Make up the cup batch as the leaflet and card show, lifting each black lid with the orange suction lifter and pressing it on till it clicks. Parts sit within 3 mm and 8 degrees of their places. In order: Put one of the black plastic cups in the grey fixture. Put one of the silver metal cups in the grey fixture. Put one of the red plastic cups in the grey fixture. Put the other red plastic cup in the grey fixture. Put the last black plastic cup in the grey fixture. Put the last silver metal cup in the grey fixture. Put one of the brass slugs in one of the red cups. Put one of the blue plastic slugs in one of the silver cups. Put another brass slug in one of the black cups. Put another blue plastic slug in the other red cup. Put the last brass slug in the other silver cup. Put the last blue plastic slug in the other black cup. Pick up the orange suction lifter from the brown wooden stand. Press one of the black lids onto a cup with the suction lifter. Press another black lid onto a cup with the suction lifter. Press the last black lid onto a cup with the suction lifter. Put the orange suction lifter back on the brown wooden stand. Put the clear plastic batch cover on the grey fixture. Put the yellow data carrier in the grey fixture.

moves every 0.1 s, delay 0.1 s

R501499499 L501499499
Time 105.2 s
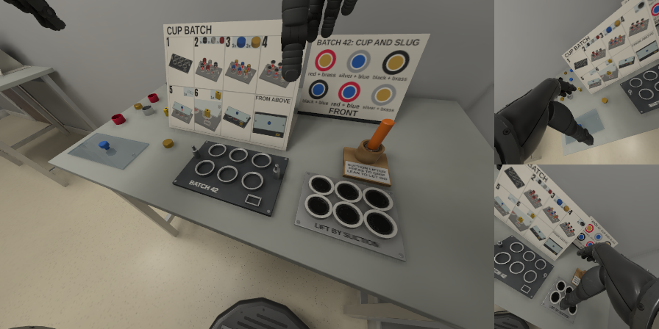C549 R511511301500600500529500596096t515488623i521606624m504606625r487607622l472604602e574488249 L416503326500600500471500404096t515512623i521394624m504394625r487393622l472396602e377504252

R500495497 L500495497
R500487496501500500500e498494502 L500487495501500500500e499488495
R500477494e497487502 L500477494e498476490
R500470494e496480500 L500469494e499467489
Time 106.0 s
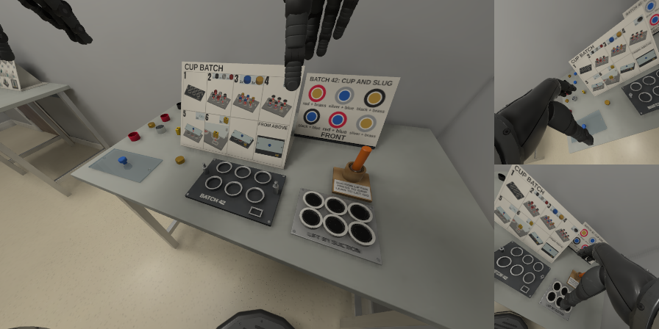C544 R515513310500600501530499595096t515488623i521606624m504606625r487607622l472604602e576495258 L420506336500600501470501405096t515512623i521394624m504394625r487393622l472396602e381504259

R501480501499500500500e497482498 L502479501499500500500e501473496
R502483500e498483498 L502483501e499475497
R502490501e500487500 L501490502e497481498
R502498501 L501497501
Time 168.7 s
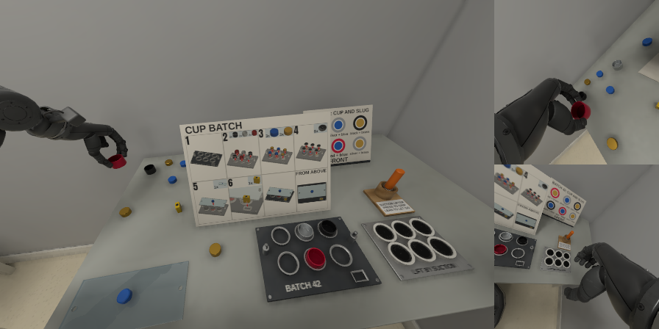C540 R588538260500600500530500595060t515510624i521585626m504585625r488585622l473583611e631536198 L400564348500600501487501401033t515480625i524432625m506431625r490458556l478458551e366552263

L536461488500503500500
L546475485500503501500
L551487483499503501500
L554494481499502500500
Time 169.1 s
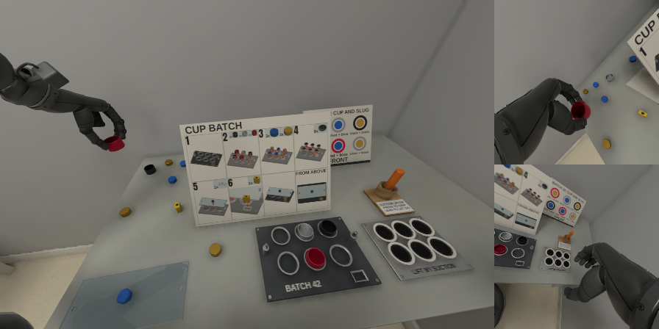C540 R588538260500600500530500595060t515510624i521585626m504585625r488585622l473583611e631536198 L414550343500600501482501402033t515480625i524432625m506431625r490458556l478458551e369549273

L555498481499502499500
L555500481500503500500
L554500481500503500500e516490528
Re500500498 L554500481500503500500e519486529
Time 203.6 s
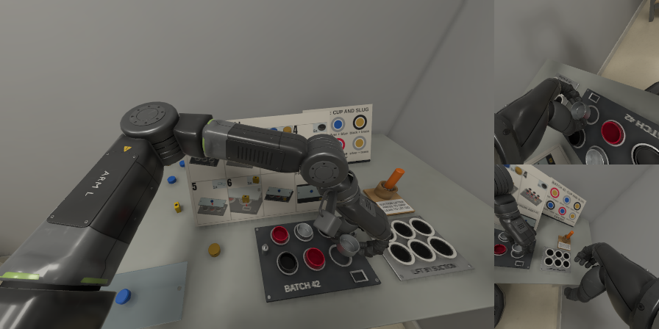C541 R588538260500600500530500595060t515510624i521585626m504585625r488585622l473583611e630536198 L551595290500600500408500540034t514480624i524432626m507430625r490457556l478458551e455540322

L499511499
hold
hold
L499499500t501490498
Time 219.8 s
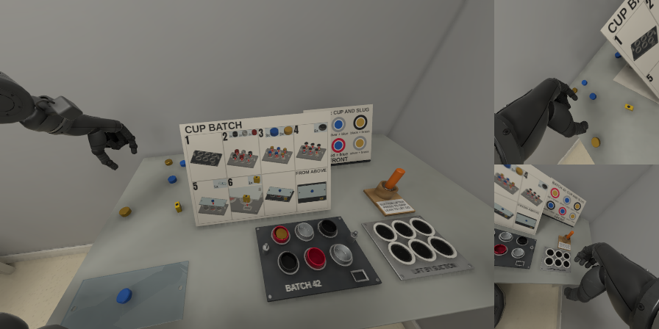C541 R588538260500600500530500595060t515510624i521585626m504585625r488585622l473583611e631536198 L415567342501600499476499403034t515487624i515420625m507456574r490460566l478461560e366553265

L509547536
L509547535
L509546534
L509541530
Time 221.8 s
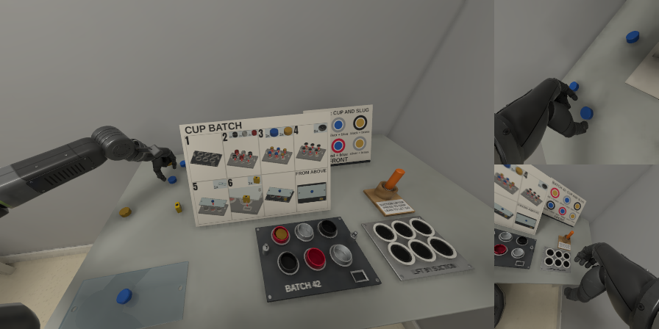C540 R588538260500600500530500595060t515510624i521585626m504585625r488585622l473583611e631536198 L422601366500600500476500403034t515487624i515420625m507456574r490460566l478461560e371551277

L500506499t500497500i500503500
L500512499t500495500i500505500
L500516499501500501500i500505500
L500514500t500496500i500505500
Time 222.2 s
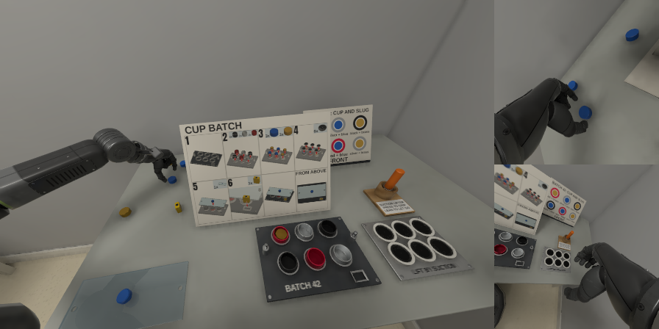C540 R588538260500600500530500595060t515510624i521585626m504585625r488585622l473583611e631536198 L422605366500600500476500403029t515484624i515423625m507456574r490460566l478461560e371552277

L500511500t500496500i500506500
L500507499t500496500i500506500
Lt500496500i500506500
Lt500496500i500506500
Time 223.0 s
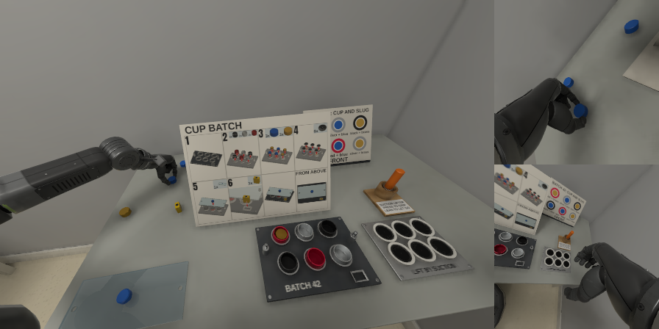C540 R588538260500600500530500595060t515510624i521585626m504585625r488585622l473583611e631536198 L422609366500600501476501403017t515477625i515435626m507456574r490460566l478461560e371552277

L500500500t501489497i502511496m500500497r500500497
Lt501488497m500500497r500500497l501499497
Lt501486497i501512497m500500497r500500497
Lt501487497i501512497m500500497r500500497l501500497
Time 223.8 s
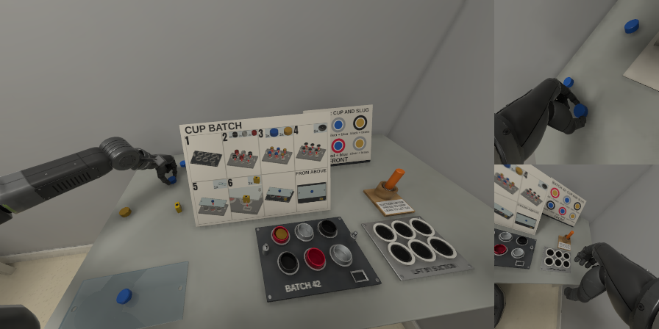C540 R588538260500600500530500595060t515510624i521585626m504585625r488585622l473583611e631536198 L421609366500600501476501403015t515476624i515435625m507456567r490460559l479460554e371552277

L501488500m500500497r500499498l500499498
L500478496
L498469489
L496462481m500499498r500499499l500499499
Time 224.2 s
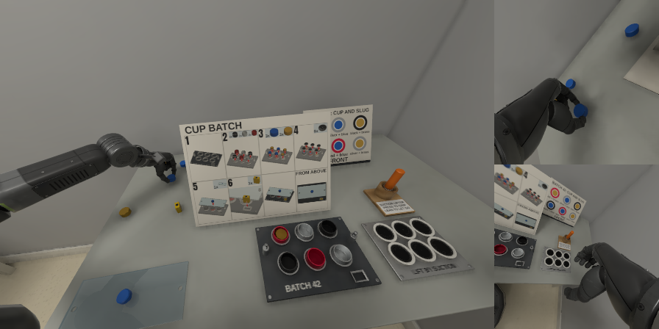C540 R588538260500600500530500595060t515510624i521585626m504585625r488585622l473583611e631536198 L421603365500600501476501403015t515476624i515435625m507456564r490459557l478459552e370552275

L494457474
L493454470
L492452467r499499499
L492453466499500500500
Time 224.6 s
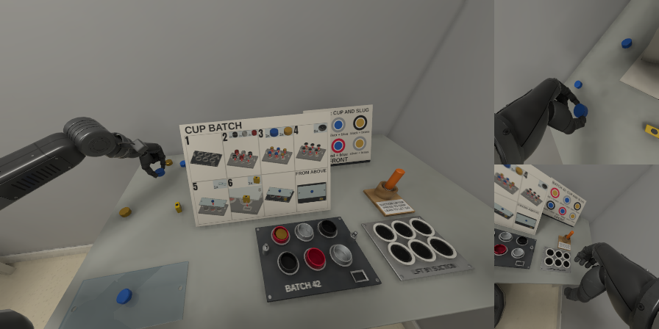C540 R588538260500600500530500595060t515510624i521585626m504585625r488585622l473583611e631536198 L419586354500600502476501403016t515476624i515435625m507455562r490458556l478459551e367553267

L493454466e497507487
L494454467e498506492
L494454466e499504496
L501457465e500499500
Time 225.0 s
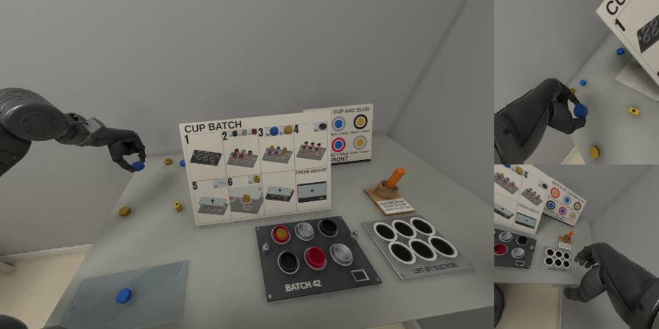C541 R588537260500600500530500595060t515510624i521585626m504585625r488585622l473583611e631536198 L415567340500600501476501403016t515476624i515435625m507455562r490457556l478459551e365555262

L514463464e501495505
L530476468499503500500e503491510
L543493475499508500500e504490512
L551507483499512500500
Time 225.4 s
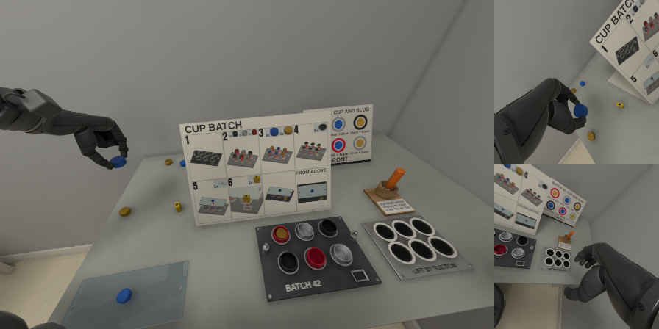C540 R588537260500600500530500595060t515510624i521585626m504585625r488585622l473583611e631536198 L422555327500600501473501404016t515476624i515435625m507455562r490457556l478459551e366553265

L554516489499514500500
L554519491499514500500
L554520492499514500500
L553520492500514499500e512484524
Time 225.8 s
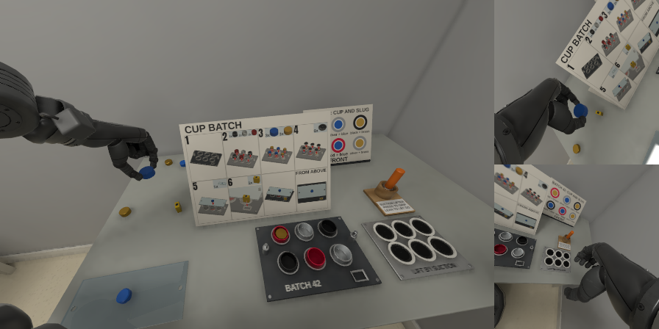C540 R588538260500600500530500595060t515510624i521585626m504585625r488585622l473583611e631536198 L443562322499600501456500410016t515476624i515435625m507455562r490457556l478459551e369548273

Re499498498 L553520492500514499500e514481526
L553520491500514499500e518480529
L553520492500514499500e522482533
L554520492500514499500e526482536
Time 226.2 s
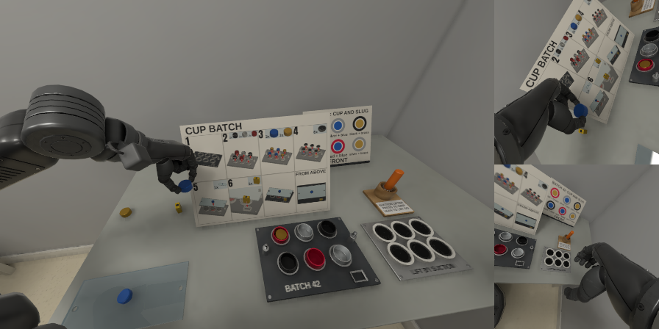C540 R588538261500600500530500595060t515510624i521585626m504585625r488585622l473583611e631536198 L465570318499600500439500421016t515476624i515435625m507455562r490457556l478459551e376541286

L553519492500514499500e533484538
L553519491500514499500e536485538
L552520492500514500500
L553520492500514499500
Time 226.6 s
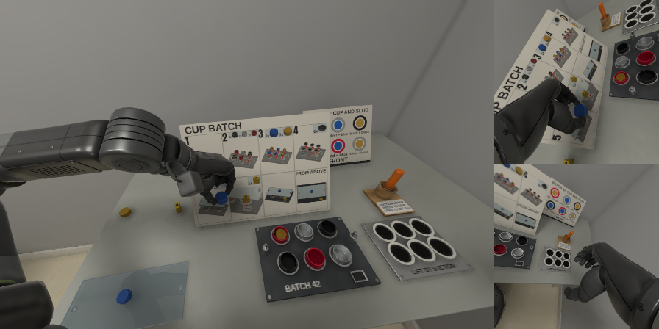C540 R588538261500600500530500595060t515510624i521585626m504585625r488585622l473583611e630536198 L486578314499600500425500434016t515476624i515435625m507455562r490457556l478459551e391534301

L553520492500514499500
L553520492500513499500e550499532
L552519492501513499500e550500528
L552519492501514499500e553502524
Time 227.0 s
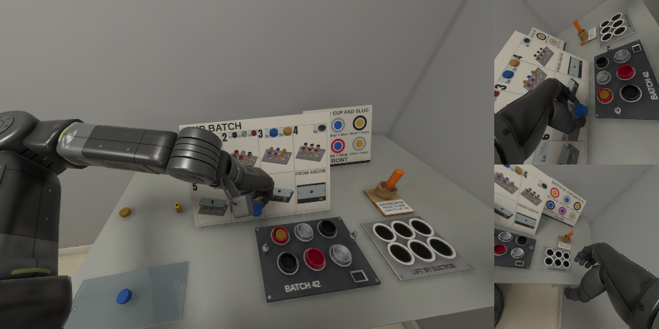C540 R588538260500600500530500595060t515510624i521585626m504585625r488585622l473583611e630536198 L507587311499600500414499449016t515476624i515435625m507455562r490457556l478459551e411534314

L551519492500514499500
L547518493500512499500
L540516494500510499500
L530514496501508499500
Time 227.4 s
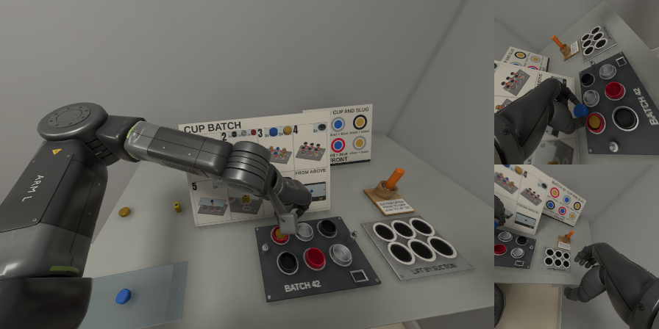C541 R588538260500600500530500595060t515510624i521585626m504585625r488585622l473583611e630536198 L527594307499600500406499466016t515476624i515435625m507455562r490457556l478459551e430536321

L517513498501505499500
L506510499
L501505500
L499502500
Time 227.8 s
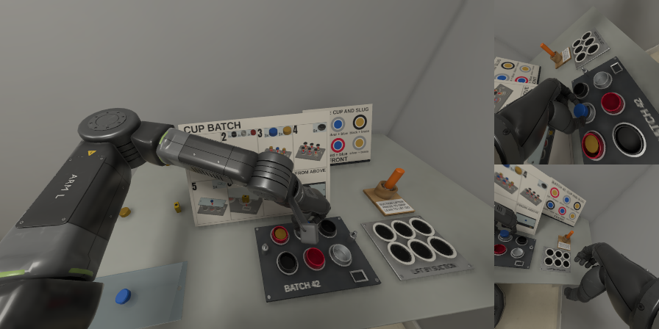C541 R588538260500600500530500595060t515510624i521585626m504585625r488585622l473583611e630536198 L533599306500600500404500472016t515476624i515435625m507455562r490457556l478459551e435539322

hold
hold
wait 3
L498498499
hold
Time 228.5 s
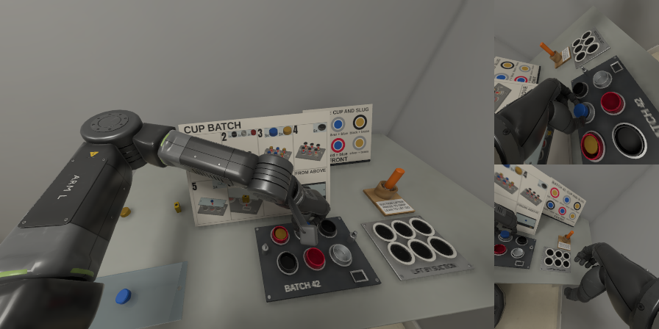C541 R588538260500600500530500595060t515510624i521585626m504585625r488585622l473583611e630536198 L533600306500600500404500472016t515476624i515435625m507455562r490457556l478459551e435540322

Lt502488498
hold
hold
L499501500
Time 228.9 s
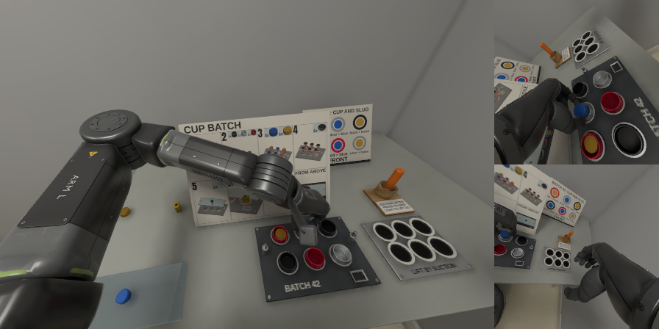C541 R588538260500600500530500595060t515510624i521585626m504585625r488585622l473583611e630536198 L533599306500600501404500472016t516476624i515435625m507455562r490457556l478459551e434540322

L500503501
hold
L500501500
L499500499
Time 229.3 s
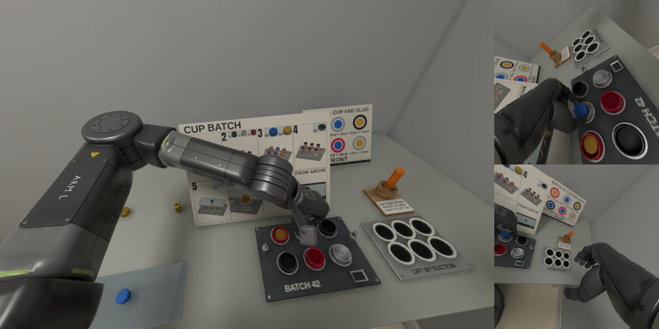C541 R588538260500600500530500595060t515510624i521585626m504585625r488585622l473583611e630536198 L533601306500600501404500472016t516476624i515435625m507455562r490457556l478459551e435540322

hold
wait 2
L499500500t500494499i501506499
Lt500501500i500501500
Li500499500
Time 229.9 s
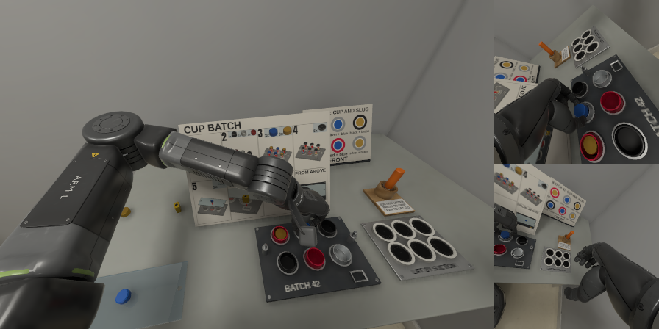C541 R588538260500600500530500595060t515510624i521585626m504585625r488585622l473583611e630536198 L534601306500600501404500472016t516476625i515435626m507455562r490457556l478459551e435541322

L499499499t500502500i500499500
Lt500502500i500498500
L499498499t500503500i500497500
L499492499t500507500i500490500m500501504r500500503l500501501
L499483500500499500500t500509500i500487500m500502507r500501504l501502505e499488498
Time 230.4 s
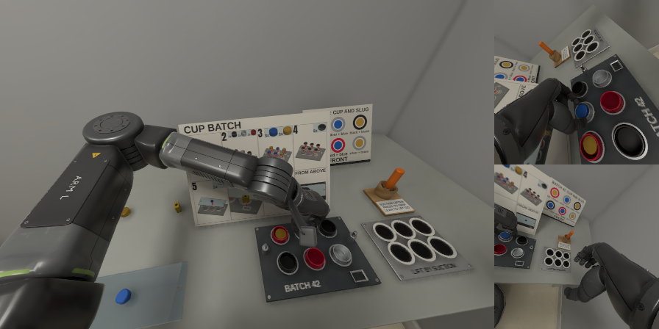C541 R588538260500600500530500595060t515510624i521585626m504585625r488585622l473583611e630536198 L534601306500600500404500472022t515480625i515431626m507455563r490457556l478459551e435540322

L499471500500496500500t500506500m500502507r500502507l500501504e500479496
L498461500500493500500m499500507e500474494
L497452499500492500500m499500505r500499503l500500502e499470492
L493447500500491500500r500500502
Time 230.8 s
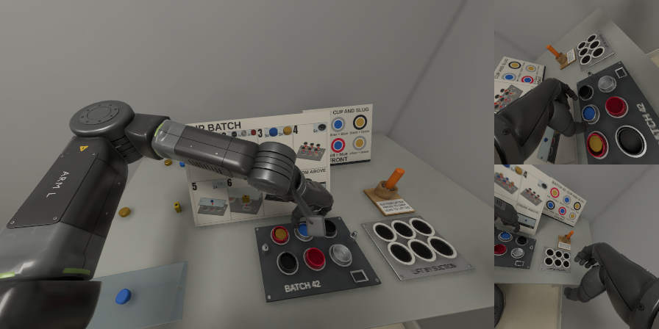C540 R588538260500600500530500595060t515510624i521585626m504585625r488585622l473583611e630536198 L533589306500600500406500465034t515487625i515420626m506457572r490459563l478460555e434531320

L483447502500490500500r500500502l501500502
L471453504500489500500m500500501
L458466506500489500500r500500501l501500502
L449479507500490500500r500501501e453495483
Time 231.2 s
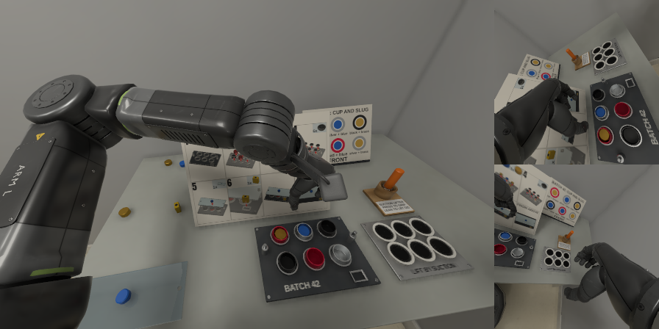C540 R588538260500600500530500595060t515510624i521585626m504585625r488585622l473583611e630536198 L525569308500600501412501452034t515487625i515419626m506457574r490459565l478460558e424522315

L444490508500490500500e448501480
L443496509500490501500l500501501
L442499509499490501500
L443500509499490500500
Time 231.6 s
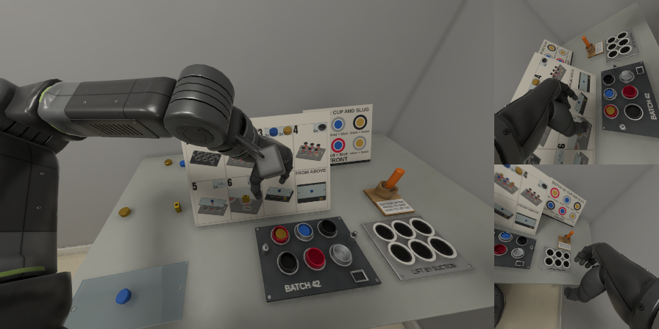C540 R588538260500600500530500595060t515510624i521585626m504585625r488585622l473583611e630536198 L504565312500600501420501440034t515487625i515419626m506457574r490460566l479461559e403525307

L443500509500490500500
L442500509500490501500
L442499509500490501500
L443499509500490501500e462523461
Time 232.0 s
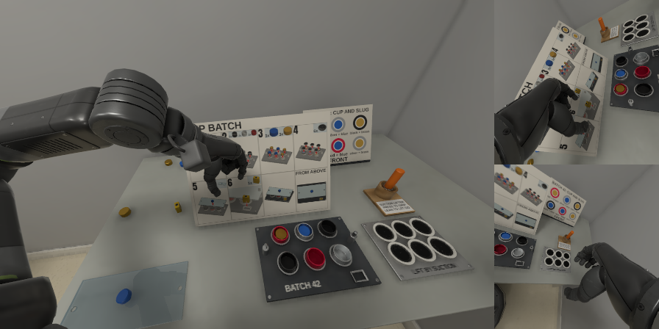C540 R588538260500600500530500595060t515510624i521585626m504585625r488585622l473583611e630536198 L481565315500600500429501430034t515487625i515419626m506457574r490460566l478461560e383535293

L443500509500489501500e464524458
L443500509500489501500
L443500509500490500500
L444499509500490500500
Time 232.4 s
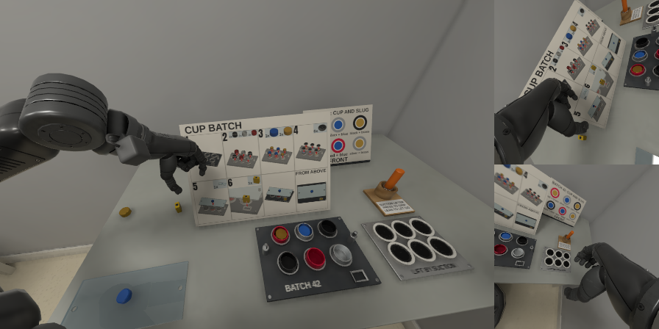C540 R588538260500600500530500595060t515510624i521585626m504585625r488585622l473583611e631536198 L458565319500600501440501420034t515487625i515419626m506457574r490460566l478461560e371546277

L444499509499490501500
L443500510499490501500
L444500510500490501500
L443499509500489501500
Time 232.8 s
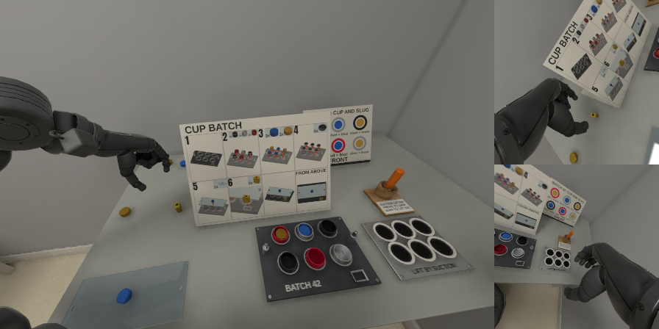C540 R588538260500600500530500595060t515510624i521585626m504585625r488585622l473583611e631536198 L435565323500600500452500412034t515487625i515419626m506457574r490460566l478461560e365555262

L444499509500489501500e496518475
L444501509500489500500e498517479
L445506510500490500500e499517481
L448514509500490501500
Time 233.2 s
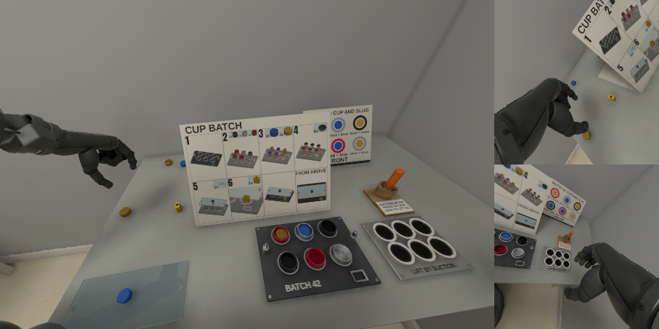C540 R588538261500600500530500595060t515510624i521585626m504585625r488585622l473583611e631536198 L412566327501600500466500406034t515487625i515419626m506457574r490460566l478461560e364563253

L456527508500490501500
L466539506500489501500
L480548504500490501500e501514471
L491552502500490501500e502513474
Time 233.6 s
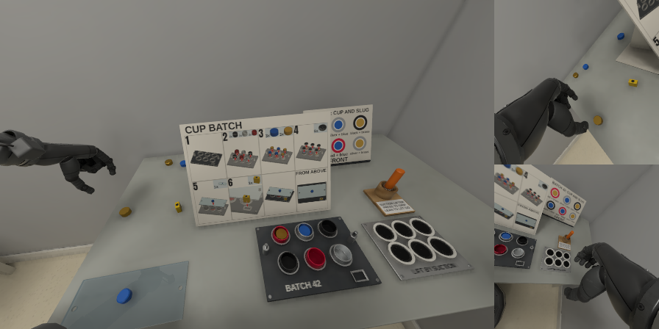C540 R588538260500600500530500595060t515510624i521585626m504585625r488585622l473583611e631536198 L395578330500600500480500402034t515487625i515419626m506457574r490460566l478461560e364568243

L498547501501491500500e503510480
L501540500501492500500e502505483
L501530500500495500500e502504491
L501521500500497500500
